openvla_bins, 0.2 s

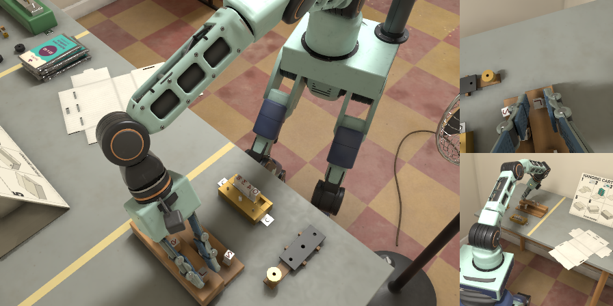R -49 202 692, 37 80 48, -69 58 -43, 27. Base. Camera 1557, 0 -61 -79

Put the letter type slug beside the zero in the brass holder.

130 132 131 128 128 128 50 128 128 128
